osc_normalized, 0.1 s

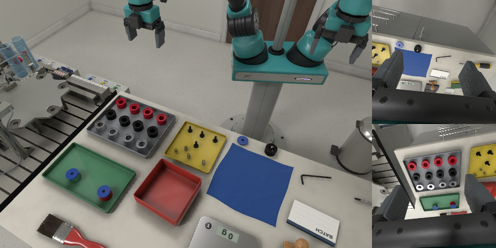R 503 -573 299, 0 0 -100, 34 94 0, 94. L 574 -23 319, 0 0 -100, 35 94 0, 94. Camera 1213 -367 731, -64 -8 -76, -10 100 -2

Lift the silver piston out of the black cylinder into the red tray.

[0.001, 0.001, -0.001, 0.000, 0.000, 0.000, -0.15, 0.000, 0.000, 0.001, -0.001, -0.001, 0.000, -1.00]
